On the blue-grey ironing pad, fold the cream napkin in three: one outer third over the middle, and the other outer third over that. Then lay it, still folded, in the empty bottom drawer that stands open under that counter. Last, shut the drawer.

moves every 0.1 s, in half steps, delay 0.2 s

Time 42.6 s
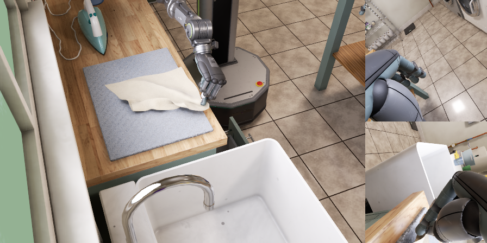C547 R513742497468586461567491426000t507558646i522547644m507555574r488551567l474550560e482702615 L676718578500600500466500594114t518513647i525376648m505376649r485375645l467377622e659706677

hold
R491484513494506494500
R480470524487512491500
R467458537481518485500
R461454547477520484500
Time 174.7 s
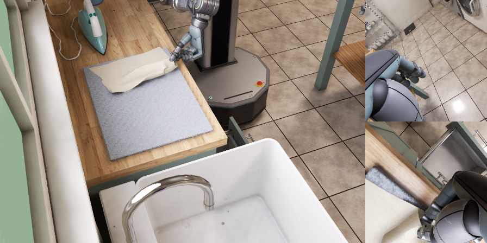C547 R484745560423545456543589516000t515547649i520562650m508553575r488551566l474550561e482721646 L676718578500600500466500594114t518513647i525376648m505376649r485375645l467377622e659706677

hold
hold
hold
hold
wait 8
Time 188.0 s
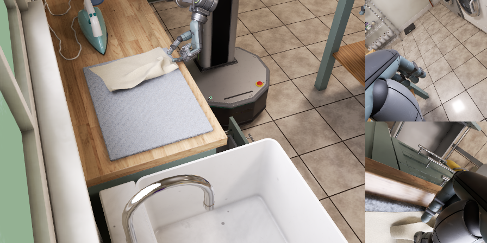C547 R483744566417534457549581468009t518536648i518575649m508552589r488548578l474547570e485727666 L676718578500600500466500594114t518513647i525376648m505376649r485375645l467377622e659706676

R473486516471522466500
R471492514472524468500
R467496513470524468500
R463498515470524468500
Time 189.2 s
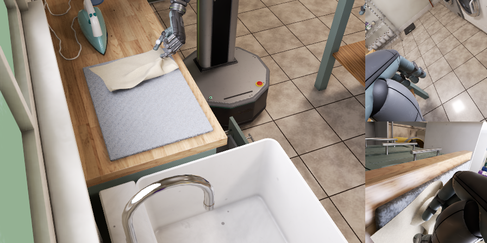C547 R470744572425556464559529424013t518534648i518577649m508552589r488548578l474547570e457723682 L676718578500600500466500594114t518513647i525376648m505376649r485375645l467377622e659706676

hold
R500502502
hold
hold
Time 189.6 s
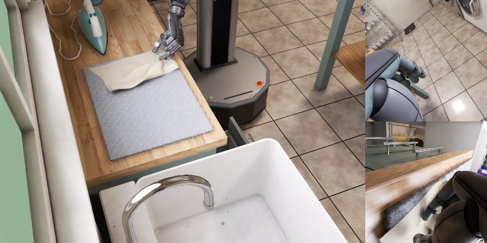C547 R469747573426556464558528424013t518534648i518577649m508552589r488548578l474547570e457723684 L676718578500600500466500594114t518513647i525376648m505376649r485375645l467377622e659706676

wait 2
R506498504
R512500505
R521500508
R527500512i499501500
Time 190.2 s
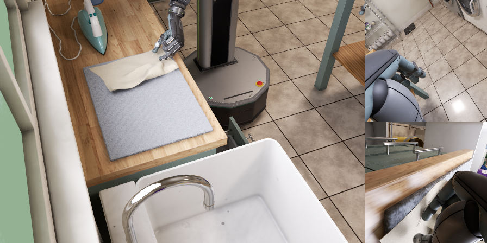C547 R469747573426556463559528424013t518534648i518577649m508552589r488548578l474547570e457723684 L676718578500600500466500594114t518513647i525376648m505376649r485375645l467377622e659706676

R531498514
R531498514
R533498514i499502500
R531500514
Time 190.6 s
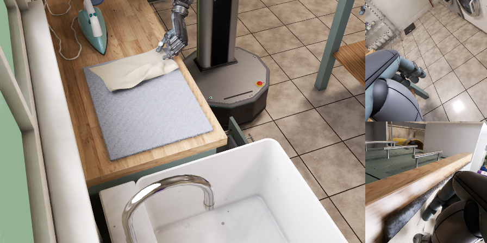C547 R473747574426556463559528424013t518534648i518577649m508552589r488548578l474547570e462725686 L676718578500600500466500594114t518513647i525376648m505376649r485375645l467377622e659706676

R523500510
hold
Ri500501501
hold
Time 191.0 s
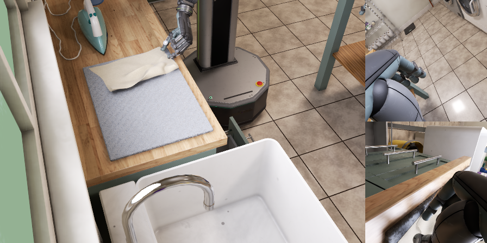C547 R478747576426556463559528424013t518534648i518578649m508552589r488548578l474547570e468727688 L676718578500600500466500594114t518513647i525376648m505376649r485375645l467377622e659706676

hold
Ri500502500
R500500502
R504500502
R508500501
R512502501
R514502501
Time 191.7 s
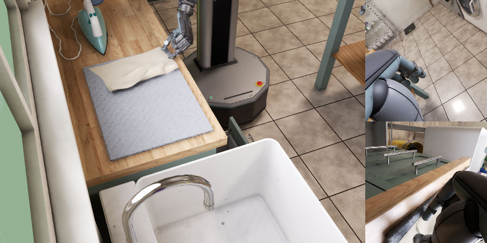C547 R478747576426556463559528424013t518534648i518577649m508552589r488548578l474547570e469727688 L676718578500600500466500594114t518513647i525376648m505376649r485375645l467377622e659706676

R514502501
R514502499
hold
R506502500
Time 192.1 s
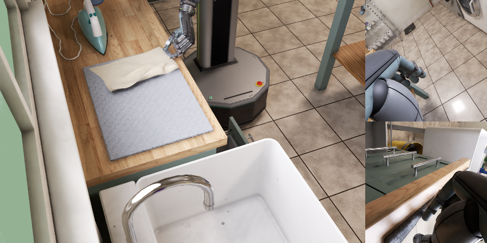C547 R480747576426556463558528424013t518534648i518577649m508552589r488548578l474547570e472728688 L676718579500600500466500594114t518513647i525376648m505376649r485375645l467377622e659706676

Ri500504501
hold
hold
R500494500
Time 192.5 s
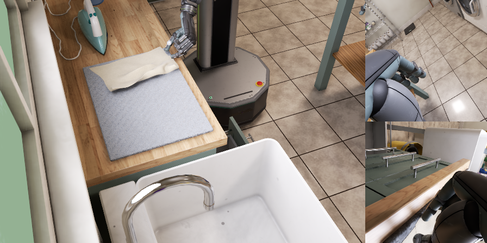C547 R481747575425556463558528424012t518534648i518576649m508552589r488548578l474547570e473728688 L676718579500600500466500594114t518513647i525376648m505376649r485375645l467377622e659706676

R500486496i499505501
R493482488502504494500
R485480481501508486500
R474480472500512478500i500499500
R467486466500514472500i500497499
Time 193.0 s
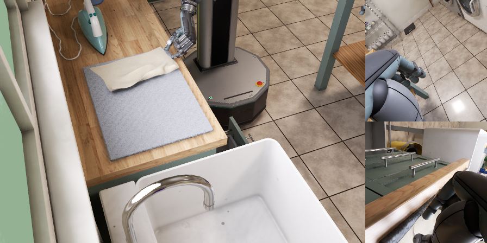C547 R481746574426557464558527423014t518534648i517580650m508552589r488548578l474547570e473728686 L676718578500600500466500594114t518513647i525376648m505376649r485375645l467377622e659706676

R469494466500514474500
R474504472500512478500
R483512483
R491514489
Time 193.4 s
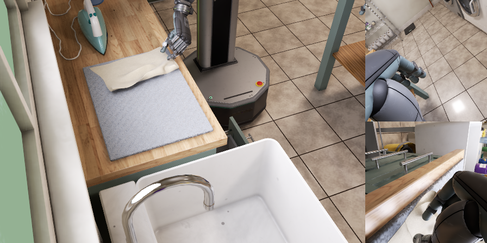C547 R477745569432567469556520419013t518534648i518578649m508552589r488548578l474547570e462724678 L676718578500600500466500594114t518513647i525376648m505376649r485375645l467377622e659706676

R501512488
R507506481
R512502477
R514498473
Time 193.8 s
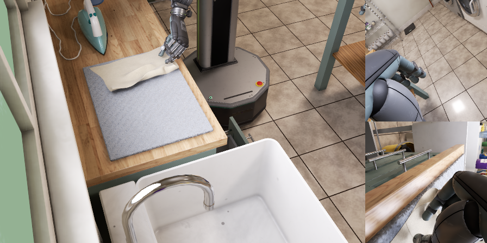C547 R475747567434569471554518418013t518534648i518577649m508552589r488548578l474547570e457723675 L676718578500600500466500594114t518513647i525376648m505376649r485375645l467377622e659706676

R514498473
R514498475i500502501
R511498481
Ri500502501
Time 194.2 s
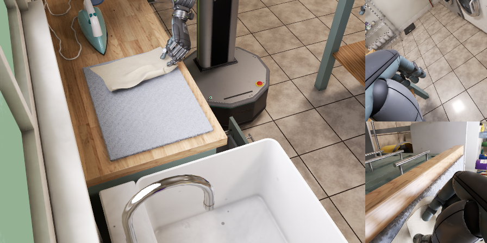C547 R477747563434569471554518418012t518534648i518576649m508552589r488548578l474547570e460723671 L676718578500600500466500594114t518513647i525376648m505376649r485375645l467377622e659706676

hold
hold
Ri499503501
Ri499504500
R500498502
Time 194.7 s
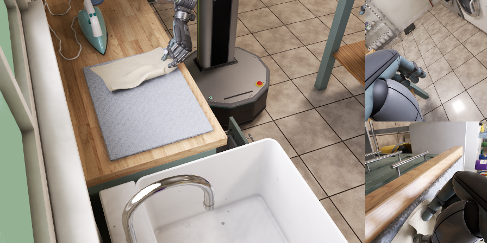C547 R478747561434569471554518418012t518534648i518576649m508552589r488548578l474547570e461723669 L676718578500600500466500594114t518513647i525376648m505376649r485375645l467377622e659706676

R498486502
R494472504
R483458507502502496500i500501500
R465450511503504492500i500499500
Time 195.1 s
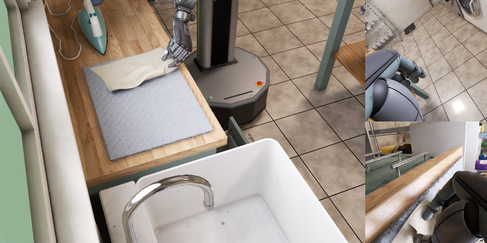C547 R478747561434569471555518418014t518534648i518579649m508552589r488548578l474547570e461723669 L676718578500600500466500594114t518513647i525376648m505376649r485375645l467377622e659706676

R441448512505508484500i500498500
R419450512509510481500
R400460506509510481500i500499500
R390470498507508485500
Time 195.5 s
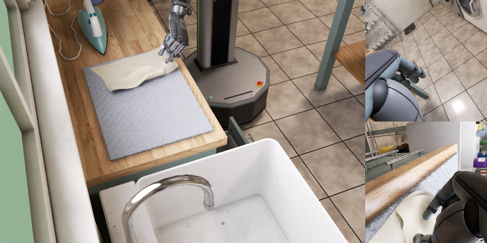C547 R474740562436572473554516417014t518534648i518579649m508552589r488548578l474547570e452719666 L676718578500600500466500594114t518513647i525376648m505376649r485375645l467377622e659706676

R385482491
R389492486
R419496488
hold
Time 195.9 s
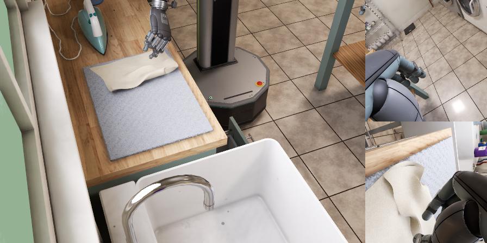C547 R458736562442578478551515416013t518534648i518578649m508552589r488548578l474547570e428703663 L676718578500600500466500594114t518513647i525376648m505376649r485375645l467377622e659706676

R482496499
hold
hold
hold
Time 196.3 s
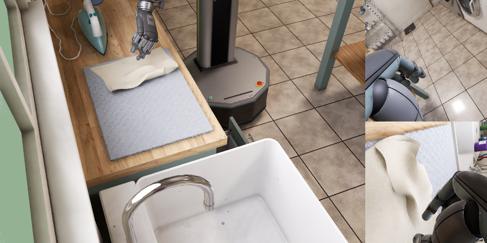C547 R448736560442579479551515415013t518534648i518578649m508552589r488548578l474547570e419694663 L676718578500600500466500594114t518513647i525376648m505376649r485375645l467377622e659706676

hold
hold
R502498504
hold
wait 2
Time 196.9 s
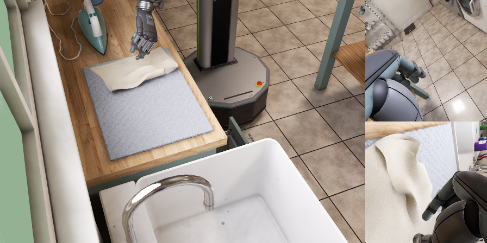C547 R448736560442579479551515415013t518534648i518578649m508552589r488548578l474547570e418694663 L676718578500600500466500594114t518513647i525376648m505376649r485375645l467377622e659706676

hold
R496512496500498502500
R491526491500498504500
R487538485500496506500
R489540483500496506500
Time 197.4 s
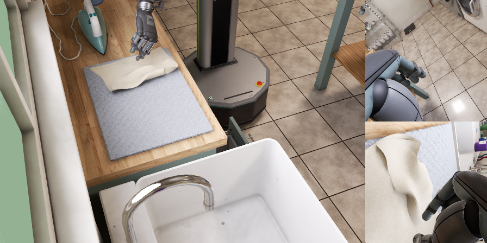C547 R447737560442578479551515416013t518534648i518578649m508552589r488548578l474547570e419694663 L676718578500600500466500594114t518513647i525376648m505376649r485375645l467377622e659706676

R493538484
R499534486500498504500
R501528488
R503522492
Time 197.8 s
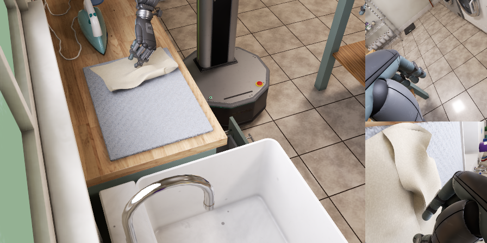C547 R445743557440577478552517417013t518534648i518578649m508552589r488548578l474547570e422698663 L676718578500600500466500594114t518513647i525376648m505376649r485375645l467377622e659706676

R498514500
R493506509
R489500515
R487500517
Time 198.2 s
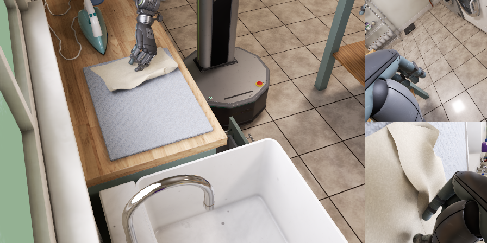C547 R445747555439576478553518417013t518534648i518578649m508552589r488548578l474547570e425701663 L676718578500600500466500594114t518513647i525376648m505376649r485375645l467377622e659706676

R485500519
R487500517
R489500515
Ri500498500
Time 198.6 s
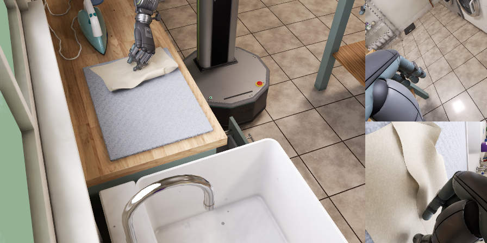C547 R444747557439576478553517417014t518534648i518579649m508552589r488548578l474547570e423700665 L676718578500600500466500594114t518513647i525376648m505376649r485375645l467377622e659706676

hold
hold
hold
hold
Ri501498499
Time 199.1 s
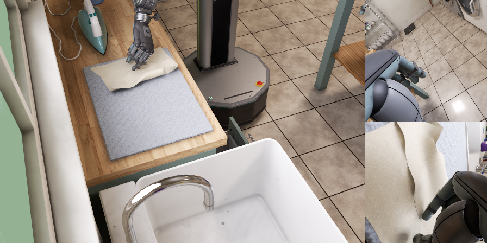C547 R443747559439576478553517417013t518534648i518578649m508552589r488548578l474547570e422699666 L676718578500600500466500594114t518513647i525376648m505376649r485375645l467377622e659706676

hold
R500490504500500498500
R502476504498502498500
R502472504498502496500
Ri499501500
R502486504
hold
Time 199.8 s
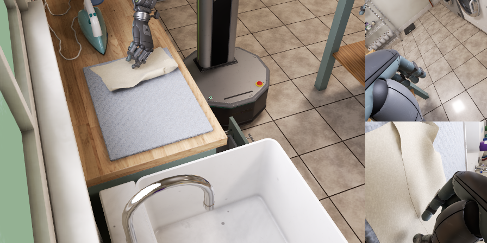C547 R443745559440577478552516416012t518534648i519576649m508552589r488548578l474547570e420697666 L676718578500600500466500594114t518513647i525376648m505376649r485375645l467377622e659706676

hold
hold
R509482513496502498500t500498500i500502501
R520468527492504495500t500494500i500506501
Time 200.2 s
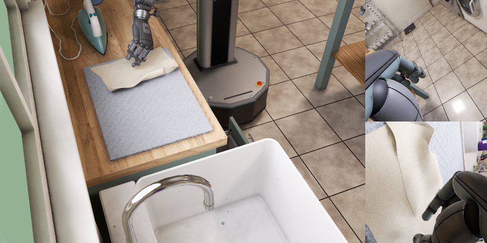C547 R443744559441577478552516416013t518534648i518577649m508552589r488548578l474547570e420696666 L676718578500600500466500594114t518513647i525376648m505376649r485375645l467377622e659706676

R536464549485508487500t500491499i500509500
R547472571481512483500t501489500i500511500
R559484586476514480500t501489500i500511500
R565496593476514480500t500490500i500510500
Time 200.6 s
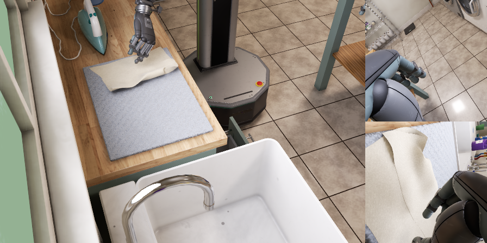C547 R446740563443578475551510414023t517527648i518584649m508552589r488548578l474547570e418696669 L676718578500600500466500594114t518513647i525376648m505376649r485375645l467377622e659706676

R569510593479512482500
R569520587483510485500
R553518562489508491500
Rt500499500
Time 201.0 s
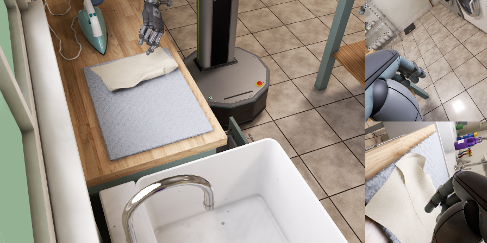C547 R456740576450581469545494411039t518516648i518595649m508552589r488548578l474547570e422702684 L676718579500600500466500594114t518513647i525376648m505376649r485375645l467377622e659706676

R513504515
hold
hold
hold
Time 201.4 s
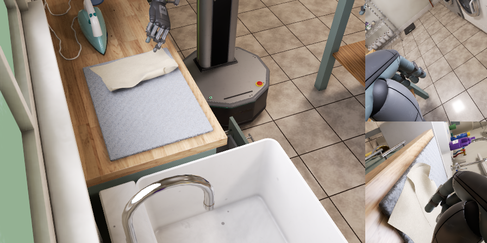C547 R462742582451581468542489410041t518515648i518596649m508552589r488548578l474547570e430709694 L676718578500600500466500594114t518513647i525376648m505376649r485375645l467377622e659706676

R502510504
R502522504
R504530504
R502530504
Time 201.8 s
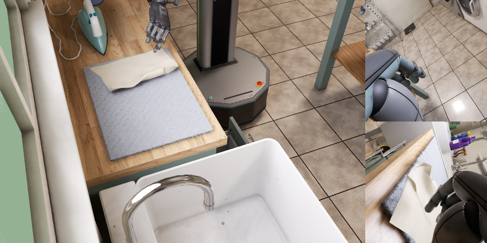C547 R462743582451581468542490410041t518515648i518596649m508552589r488548578l474547570e431709694 L676718578500600500466500594114t518513647i525376648m505376649r485375645l467377622e659706676

R502526504502500500500
R502522504
R499514508
R497506514
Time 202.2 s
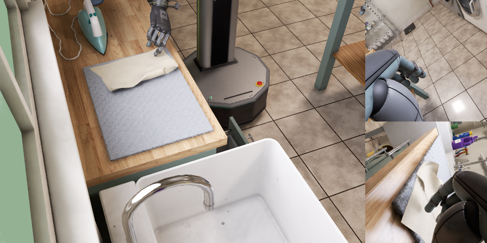C547 R462748583451581468542490410041t518515648i518596649m508552589r488548578l474547570e434711696 L676718578500600500466500594114t518513647i525376648m505376649r485375645l467377622e659706676

R493502519
R493500519
R495500514
hold
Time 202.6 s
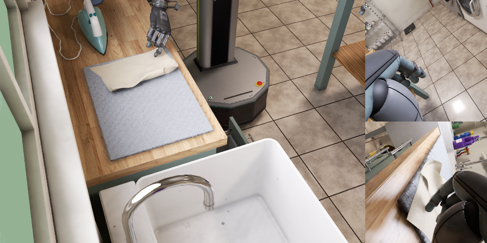C547 R462749584451582469542490410042t518515648i518597649m508552589r488548578l474547570e434711698 L676718578500600500466500594114t518513647i525376648m505376649r485375645l467377622e659706676

hold
hold
R500494506499500508500t500498500i501500500
R503490508495502514500t500494500i501504500
R503490508494502521500t500491500i501509500
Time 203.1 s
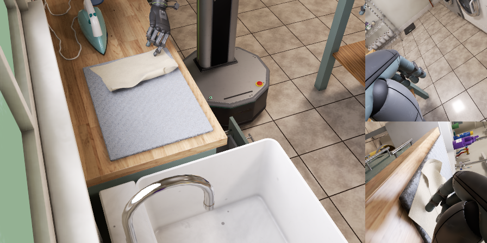C547 R461749585451582468542490410042t518515648i517598649m508552589r488548578l474547570e434710700 L676718578500600500466500594114t518513647i525376648m505376649r485375645l467377622e659706676

R505490508492502523500t500491500i500510500
R505496508494502521500i499506500
R503502508493502519500
R501508508
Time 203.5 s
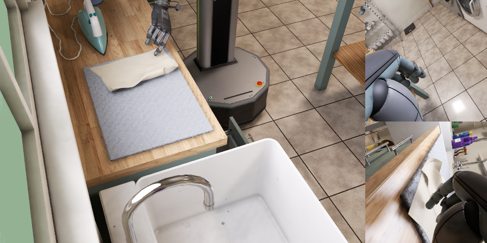C547 R461748586444576467542491410054t518507648i518605649m508552589r488548578l474547570e439714702 L676718578500600500466500594114t518513647i525376648m505376649r485375645l467377622e659706676

R501510508
R497508510
R495506514
R493502517
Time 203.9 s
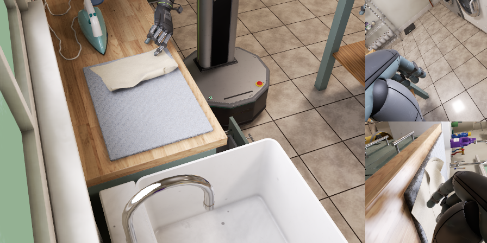C547 R461748587438571465542492410058t518504648i517607649m508552589r488548578l474547570e445717705 L676718578500600500466500594114t518513647i525376648m505376649r485375645l467377622e659706676

R493500519
Ri501499500
Ri501498500
hold
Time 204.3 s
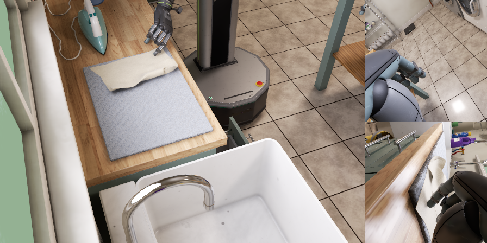C547 R460749589438571465542492410058t518504648i517608649m508552589r488548578l474547570e445716708 L676718578500600500466500594114t518513647i525376648m505376649r485375645l467377622e659706676

hold
R498500502502500502500
R498500502506500504500
R498500504i501498501
R497500508i501497501
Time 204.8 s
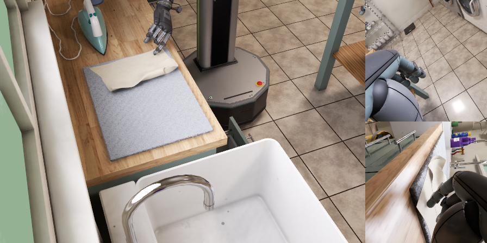C547 R460749590438570465542492410058t518504648i518608649m508552589r488548578l474547570e445716708 L676718578500600500466500594114t518513647i525376648m505376649r485375645l467377622e659706676

R495502512
R493502515
R491502517i502495500
R491502515
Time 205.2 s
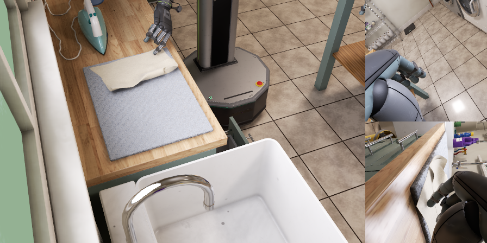C547 R460749590437570466542494410059t518504648i517609649m508552589r488548578l474547570e445716708 L676718578500600500466500594114t518513647i525376648m505376649r485375645l467377622e659706676

R493502513i502494500
hold
hold
Ri502495501
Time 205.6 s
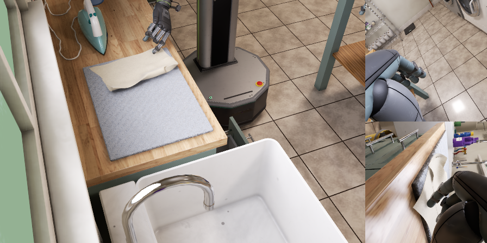C547 R459749592437570466542494410058t518504648i517608649m508552589r488548578l474547570e444715710 L676718578500600500466500594114t518513647i525376648m505376649r485375645l467377622e659706676

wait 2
R500502500i502495501
R502502498
R502502496
R504502494
R504496496500502494500i502497501
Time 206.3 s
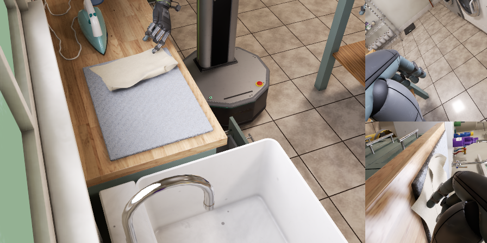C547 R459749592437570466542494410057t518504648i518606649m508552589r488548578l474547570e444715710 L676718578500600500466500594114t518513647i525376648m505376649r485375645l467377622e659706676

R502490498497502490500
R502488500497502490500i502500500
Ri501501500
Ri499503499
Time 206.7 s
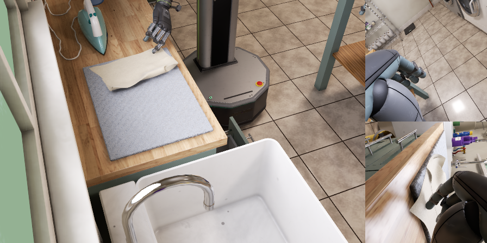C547 R459749591439571466541493409056t518504648i519603650m508552589r488548578l474547570e443715709 L676718578500600500466500594114t518513647i525376648m505376649r485375645l467377622e659706676

Ri498504499
hold
hold
R504496494499500490500t500504500i500496500
